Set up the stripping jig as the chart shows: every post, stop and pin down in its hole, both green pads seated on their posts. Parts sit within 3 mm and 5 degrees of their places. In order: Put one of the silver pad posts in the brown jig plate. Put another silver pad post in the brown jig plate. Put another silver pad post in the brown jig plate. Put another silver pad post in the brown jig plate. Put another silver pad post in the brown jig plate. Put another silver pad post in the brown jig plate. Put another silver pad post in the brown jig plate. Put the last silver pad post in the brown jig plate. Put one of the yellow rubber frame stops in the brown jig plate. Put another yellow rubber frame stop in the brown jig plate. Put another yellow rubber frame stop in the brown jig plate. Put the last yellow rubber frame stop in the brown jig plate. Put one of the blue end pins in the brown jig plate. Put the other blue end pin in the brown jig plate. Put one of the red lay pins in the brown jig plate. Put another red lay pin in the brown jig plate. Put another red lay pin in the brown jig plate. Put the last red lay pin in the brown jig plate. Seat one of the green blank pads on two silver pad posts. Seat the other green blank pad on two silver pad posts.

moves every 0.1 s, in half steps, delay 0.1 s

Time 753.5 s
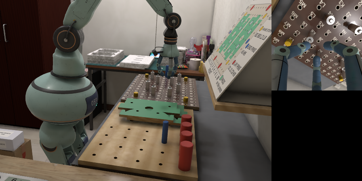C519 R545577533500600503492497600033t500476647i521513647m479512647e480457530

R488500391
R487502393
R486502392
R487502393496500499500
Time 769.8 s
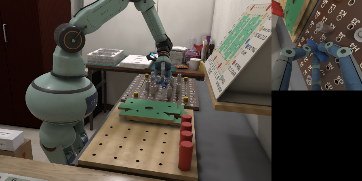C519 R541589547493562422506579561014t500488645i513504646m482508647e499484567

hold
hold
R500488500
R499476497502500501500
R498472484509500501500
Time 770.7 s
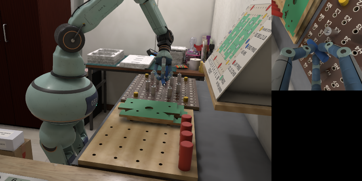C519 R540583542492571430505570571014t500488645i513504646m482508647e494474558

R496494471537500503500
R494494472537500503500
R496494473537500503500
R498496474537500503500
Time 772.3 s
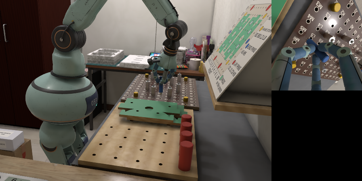C519 R537582520484593534503466594014t500488645i513504646m482508647e486463516

R496512463525500502500
R496518473
R497522483504500501500
R498518492
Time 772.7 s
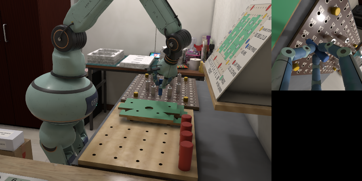C519 R536584513483585550504450586014t500488645i513504646m482508647e490469507

R501512498
hold
hold
hold
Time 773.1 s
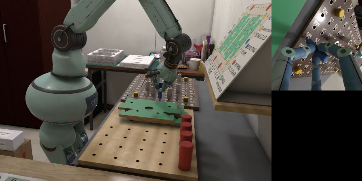C519 R536587513483585551504449586014t500488645i513504646m482508647e492471506

R498504499506500499500
R498506499510500499500
R499506497507500500500
R501506498504500501500
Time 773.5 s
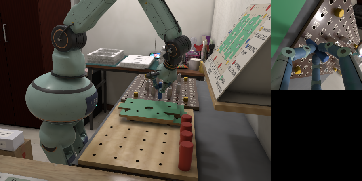C519 R535588513483583554504446584014t500488645i513504646m482508647e493472504

R499506502
R499506502
R499506502
R500506500
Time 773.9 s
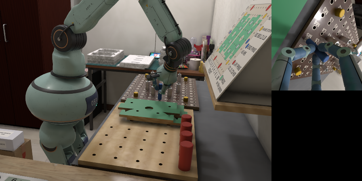C519 R535589513483582555504445583014t500488645i513504646m482508647e494473503

R500504500
hold
hold
R500502500
R498506499
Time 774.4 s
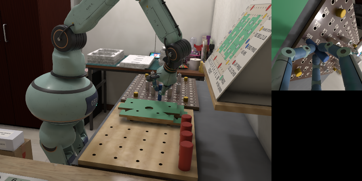C519 R535590513483582555504445583014t500488645i513504646m482508647e494474503

R500508500
R500506500
R500506500
R500506500
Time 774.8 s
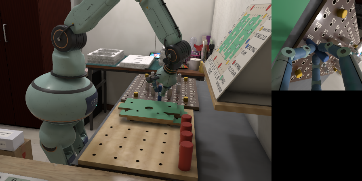C519 R535591513483582555504445583014t500488645i513504646m482508647e495474503

hold
hold
Ri497500499m502499499
Ri499500500m501500500
Rt500499500i501501500m499501500
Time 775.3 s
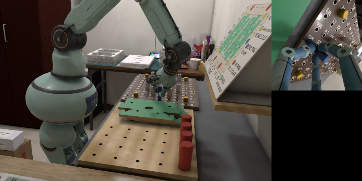C519 R535592513483582555504445583014t500488645i513505646m482508647e495475503

Rt500496500i503502500m497502500
Rt500494500i505503500m495503500
Rt500483501i514510500m487508499
Rt500485501m492506500
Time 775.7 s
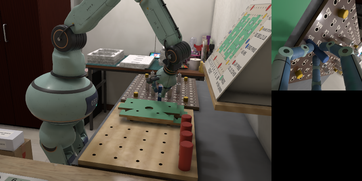C519 R535592513483582555504445583023t500483645i516507646m479510647e495475503

Rt500489501
hold
Ri501502501
Rt500499500
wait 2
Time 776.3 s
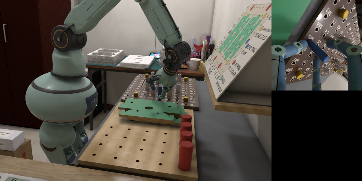C519 R535592513483582555504445583048t500468647i528516647m472516647e495475503

hold
R501498498
R503488492
R506476484
R508464474
R508456469
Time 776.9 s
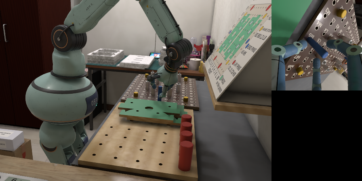C519 R536588510483582555504445583048t500468647i528516647m472516647e494474502

R506460473
R506468473498498499500
R512474453493494496500
R518476426487490491500
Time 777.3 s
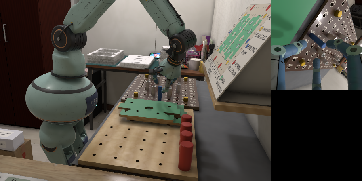C519 R538580503483583554503446584048t500468646i528516647m472516647e491472501

R519484407480486487500
R518492404476482486500
R517496406472480484500
R517498406472480481500
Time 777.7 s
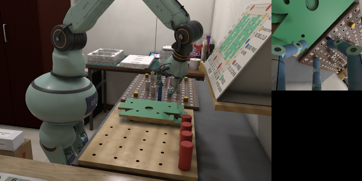C519 R542577483486591539488460591048t500468647i528516647m472516647e489472498

R517498410472480481500
R516498412471480483500
R518500408471480483500
R518504404471480483500
